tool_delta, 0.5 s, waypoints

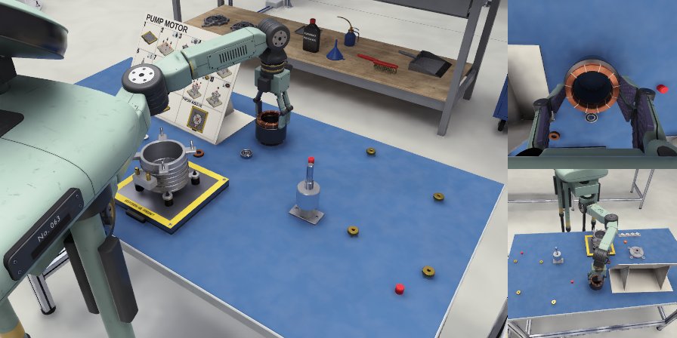R 47 719 1189, 0 100 0, 79 0 -62, 78. Base. Camera 796, 0 61 79, 100 0 0

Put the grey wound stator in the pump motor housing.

R499500481500501500488 B500500500
